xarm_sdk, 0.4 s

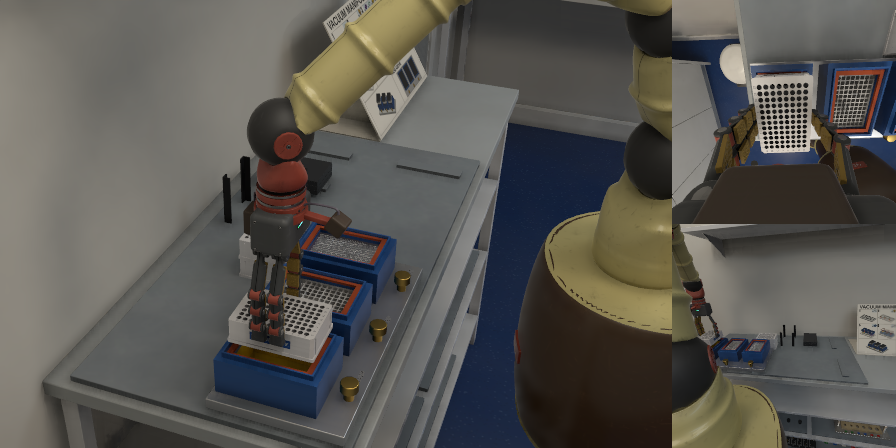R 575 208 1016, 0 0 -100, -24 -97 0, 81. Base. Camera 443 1133 1752, 5 -84 -53, -100 -8 3
arm.set_servo_cartesian([575.4, 207.9, 1016.0, -179.8, -0.2, -13.9])
arm.set_gripper_position(522)
base.move(0.0, 0.0, 0.0)

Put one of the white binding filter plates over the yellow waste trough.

arm.set_servo_cartesian([575.2, 210.5, 1007.5, -180.0, -0.2, -14.8])
arm.set_gripper_position(481)
base.move(0.0, 0.1, 0.0)
